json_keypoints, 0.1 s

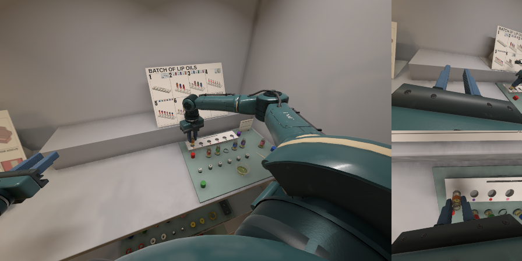R 520 -354 77, -1 0 -100, -11 -99 0, 21. L 562 141 244, 86 -50 -14, -50 -86 0, 32. Base. Head -37 38. Camera 98 -53 536, 63 -48 -61, -61 -79 0
{"right": {"points": [521.5, -353.7, 197.0, 522.7, -333.5, 77.0, 518.3, -374.4, 77.1]}, "left": {"points": [459.0, 200.4, 261.1, 548.8, 118.2, 244.5, 574.8, 163.0, 244.4]}, "base": [0.0, 0.0, 0.000], "head": [-0.654, 0.659]}

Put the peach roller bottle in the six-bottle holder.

{"right": {"points": [521.3, -353.5, 193.5, 522.3, -337.5, 73.5, 518.9, -370.0, 73.6]}, "left": {"points": [459.1, 200.5, 261.1, 548.8, 118.3, 244.5, 574.8, 163.1, 244.3]}, "base": [-0.1, 0.0, 0.000], "head": [-0.652, 0.659]}
